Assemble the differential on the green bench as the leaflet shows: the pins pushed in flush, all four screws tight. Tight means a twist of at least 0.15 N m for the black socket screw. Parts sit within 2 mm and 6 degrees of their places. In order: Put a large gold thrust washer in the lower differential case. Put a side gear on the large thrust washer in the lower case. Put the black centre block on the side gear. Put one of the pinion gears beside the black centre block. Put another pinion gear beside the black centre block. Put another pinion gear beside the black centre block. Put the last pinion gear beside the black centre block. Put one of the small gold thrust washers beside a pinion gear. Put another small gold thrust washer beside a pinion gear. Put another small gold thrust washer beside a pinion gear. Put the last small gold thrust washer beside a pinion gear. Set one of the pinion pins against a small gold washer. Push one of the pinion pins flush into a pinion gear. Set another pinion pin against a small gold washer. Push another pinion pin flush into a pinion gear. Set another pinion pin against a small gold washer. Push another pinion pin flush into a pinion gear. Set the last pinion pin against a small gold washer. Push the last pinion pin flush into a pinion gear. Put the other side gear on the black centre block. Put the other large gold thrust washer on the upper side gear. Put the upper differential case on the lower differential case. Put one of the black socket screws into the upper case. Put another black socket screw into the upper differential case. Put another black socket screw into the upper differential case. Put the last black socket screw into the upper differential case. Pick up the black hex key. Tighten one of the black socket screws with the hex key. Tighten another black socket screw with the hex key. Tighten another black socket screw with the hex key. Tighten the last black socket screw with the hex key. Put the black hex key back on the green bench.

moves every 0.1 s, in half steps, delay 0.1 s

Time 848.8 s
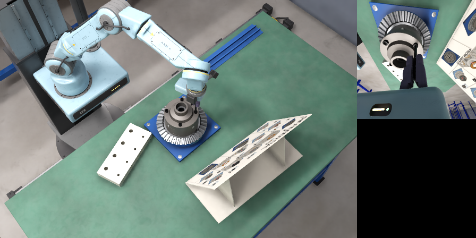C560 R500819444500600500582499443005e434751490

R500506502500566500500
R500504502500566500500
R500504500502568500500
R500504500502566500500
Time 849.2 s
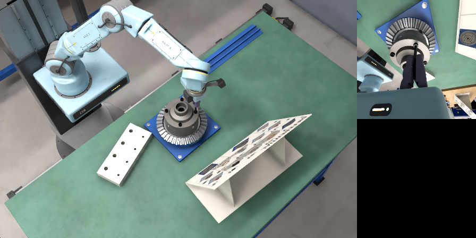C560 R500819444500600499543499410005e436752493

R498504500502566500500
R498504500502568500500
R498504500502568500500
R498504502500566500500
